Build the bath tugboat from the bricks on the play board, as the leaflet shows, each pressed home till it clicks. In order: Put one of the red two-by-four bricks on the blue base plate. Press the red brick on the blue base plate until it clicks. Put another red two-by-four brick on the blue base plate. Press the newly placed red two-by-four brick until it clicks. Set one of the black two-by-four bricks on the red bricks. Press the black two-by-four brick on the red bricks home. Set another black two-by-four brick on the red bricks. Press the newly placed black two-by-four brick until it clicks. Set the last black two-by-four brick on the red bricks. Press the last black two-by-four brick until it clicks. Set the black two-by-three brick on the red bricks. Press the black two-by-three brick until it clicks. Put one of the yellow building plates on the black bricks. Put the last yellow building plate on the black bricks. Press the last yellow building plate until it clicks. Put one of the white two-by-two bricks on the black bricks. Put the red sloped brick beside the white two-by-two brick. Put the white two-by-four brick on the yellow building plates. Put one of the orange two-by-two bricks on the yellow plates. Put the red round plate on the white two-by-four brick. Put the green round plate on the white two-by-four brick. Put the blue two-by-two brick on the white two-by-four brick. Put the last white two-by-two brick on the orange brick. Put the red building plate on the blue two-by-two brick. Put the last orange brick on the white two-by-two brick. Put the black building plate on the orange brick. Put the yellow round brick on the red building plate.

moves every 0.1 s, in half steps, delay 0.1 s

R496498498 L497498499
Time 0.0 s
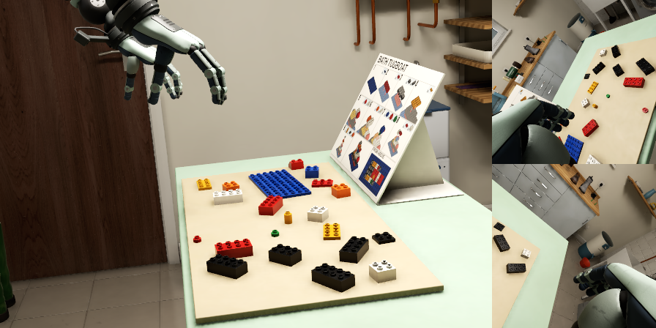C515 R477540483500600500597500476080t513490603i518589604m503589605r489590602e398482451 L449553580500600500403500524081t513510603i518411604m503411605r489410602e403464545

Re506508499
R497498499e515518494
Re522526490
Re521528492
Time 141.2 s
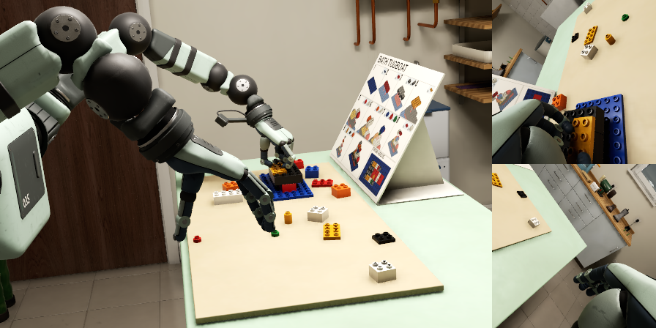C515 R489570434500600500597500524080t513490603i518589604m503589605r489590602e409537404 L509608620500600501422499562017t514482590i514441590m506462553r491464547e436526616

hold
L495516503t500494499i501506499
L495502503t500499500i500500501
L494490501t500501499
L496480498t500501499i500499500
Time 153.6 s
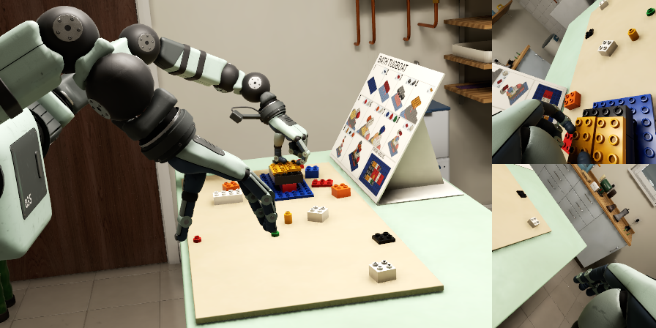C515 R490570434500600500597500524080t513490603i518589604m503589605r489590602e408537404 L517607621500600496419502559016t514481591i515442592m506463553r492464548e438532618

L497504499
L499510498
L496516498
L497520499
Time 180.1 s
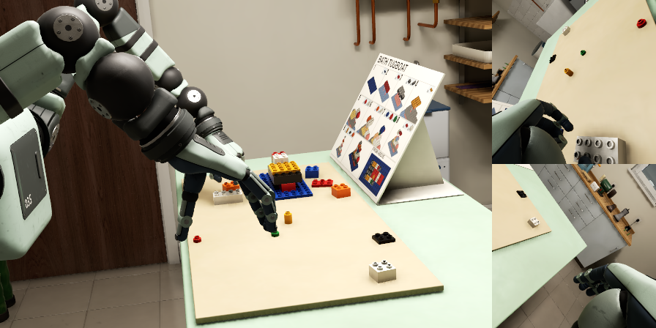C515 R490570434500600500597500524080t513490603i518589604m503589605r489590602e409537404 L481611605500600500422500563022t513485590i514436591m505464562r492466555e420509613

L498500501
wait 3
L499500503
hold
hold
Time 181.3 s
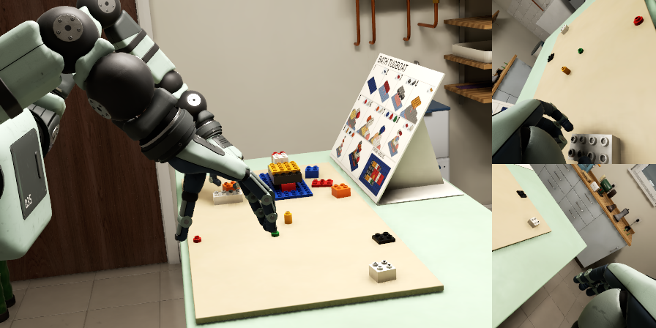C515 R490570434500600500597500524080t513490603i518589604m503589605r489590602e409537404 L480613605500600500422500562022t513485590i514436591m505464562r492466555e421511614

L498510501
hold
hold
hold
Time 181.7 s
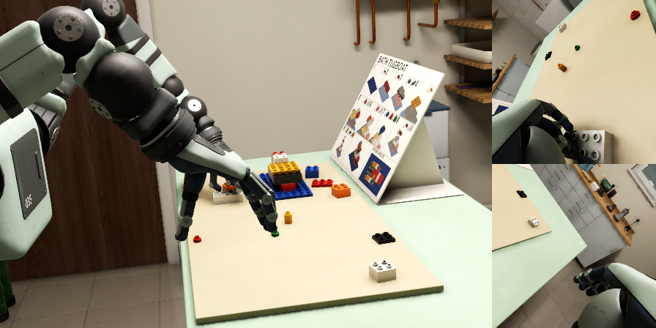C515 R490570434500600500597500524080t513490603i518589604m503589605r489590602e409537404 L480616606500600500422500562022t513485590i514436591m505464562r492466555e422512615

Lt500497500i500503500
Lt500495500i500505500
hold
Lt501497500i501505500
Lt501498500i501505500
Lt500501500i500502500
Lt500497499i501505498m500500499r500500499
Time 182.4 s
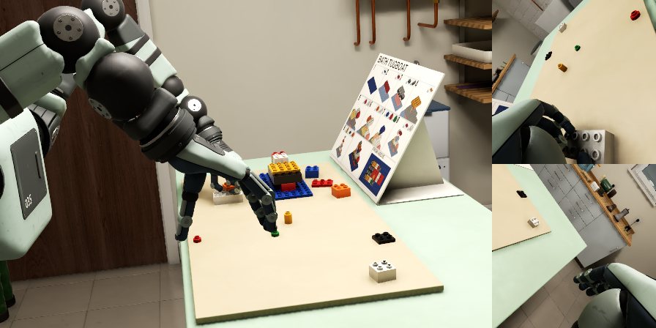C515 R490570434500600500597500524080t513490603i518589604m503589605r489590602e409537404 L480616606500600500422500562016t514481591i514442592m505464562r492466555e422512615

Lt500492497i501508496m500500497r500500497
Lt501490497i502509496
Lt501489496i502512495m500500497
L498494501t501489496m500500497r500500498
L497484502r500500498
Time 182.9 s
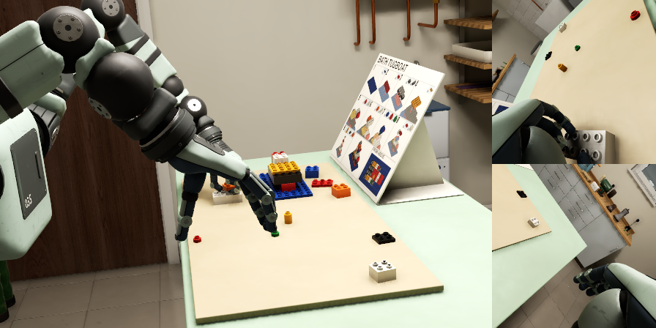C515 R490570434500600500597500524080t513490603i518589604m503589605r489590602e409537404 L480616606500600500422500562016t514481591i514442592m506464559r492466552e422512615

L497470502m500500497r500500498
L498460501
L500466500m500500497r500500498
L498482501
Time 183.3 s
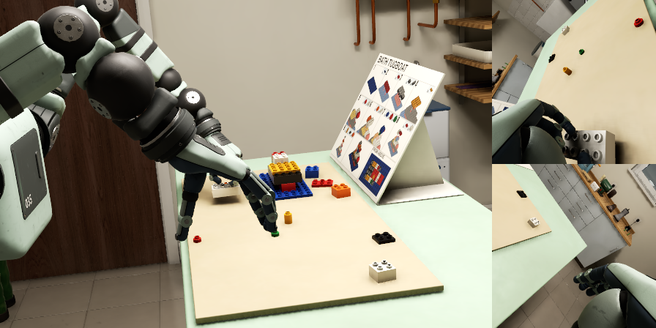C515 R490570434500600500597500524080t513490603i518589604m503589605r489590602e409537404 L480610606500600500422500562016t514481591i514442592m506464556r492466550e419509613

hold
Lm500499499r500499498
hold
L501492502
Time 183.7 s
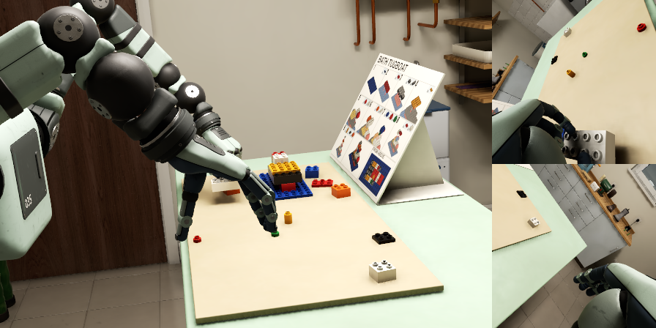C515 R490570434500600500597500524080t513490603i518589604m503589605r489590602e409537404 L480608606500600500422500562016t514481591i514442592m506463553r492466548e418508613

L507480505
L521470513r500499500
L536470526
L553472536500498500500
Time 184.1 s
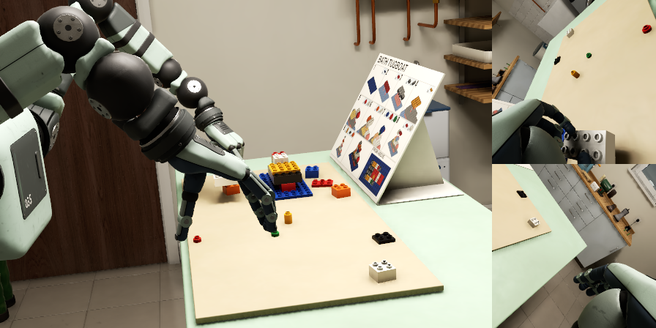C515 R490570434500600500597500524080t513490603i518589604m503589605r489590602e409537404 L482604607500600500422500562016t514481591i514442592m506463553r492465547e417508612

L572476544
L582480545
L582482545
L573486543
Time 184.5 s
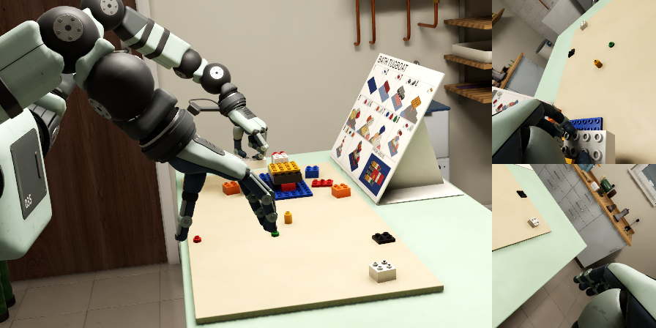C515 R490570434500600500597500524080t513490603i518589604m503589605r489590602e409537404 L497599616500600500421500562016t514481591i514442592m506463553r492464547e423513615

L563494537
L546504527
L526514517
L510514506
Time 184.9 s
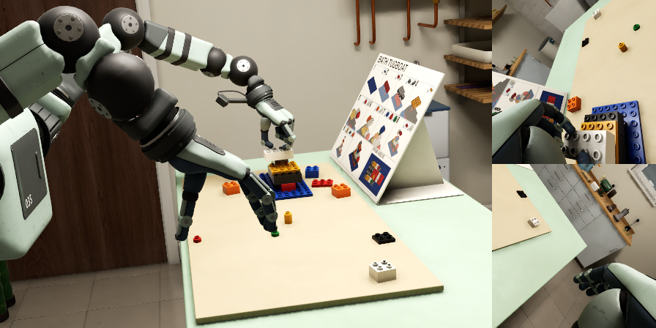C515 R490570434500600500597500524080t513490603i518589604m503589605r489590602e408537404 L512599624500600500421500562016t514481591i514442592m506463553r492464547e432526620

hold
L497500499
hold
hold
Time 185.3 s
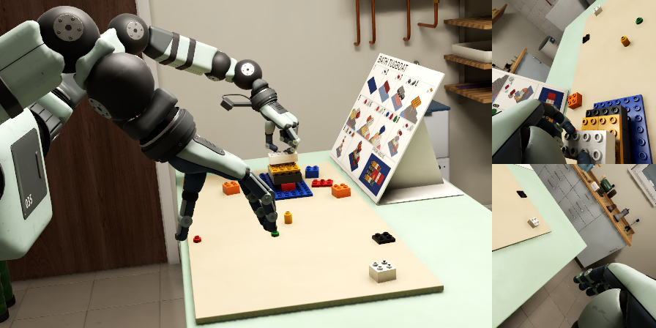C515 R490570434500600500597500524080t513490603i518589604m503589605r489590602e408537404 L513600625500600500421500562016t514481591i514442592m506463553r492464547e433526620

L499504503
L499510505499500503500
L498510504
hold
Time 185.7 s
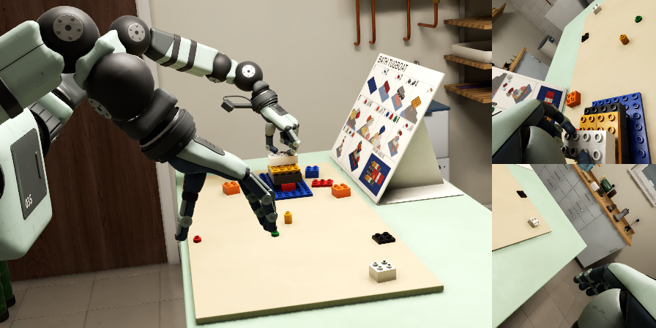C515 R490570434500600500597500524080t513490603i518589604m503589605r489590602e408537404 L513602625499600500421500562016t514481591i514442592m506463553r492464547e433528620

hold
L495502503
L493502504500502500500
L495504503
L497506502
